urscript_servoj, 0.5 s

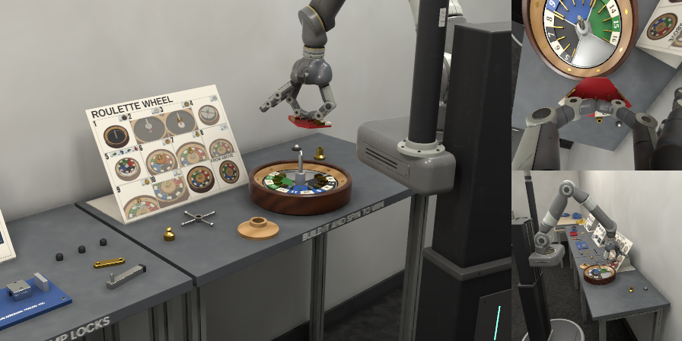R joints 0 25 7 114 -14 44 -42, 558 63 186, 5 3 -100, 77 64 6, 0, tips 0 -12 158, 30 126 155, 0 7 160, -30 126 156. Torso joints 872. Base. Camera -1041 952 701, 85 -39 -35, -41 -91 0
servoj([-0.0079, 0.4342, 0.1252, 1.9938, -0.2509, 0.7666, -0.7330])
rq_move(255)
set_thumb([0.000, -0.012, 0.158])
set_index([0.030, 0.126, 0.155])
set_middle([0.000, 0.007, 0.160])
set_ring([-0.030, 0.126, 0.156])
set_torso([0.872])
set_base([0.000, 0.000, 0.0000])

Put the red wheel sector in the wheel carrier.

servoj([-0.0188, 0.4114, 0.2399, 2.1202, -0.2789, 0.6752, -0.9398])
set_thumb([0.000, 0.002, 0.149])
set_index([0.030, 0.127, 0.155])
set_middle([0.000, -0.014, 0.146])
set_ring([-0.030, 0.128, 0.153])
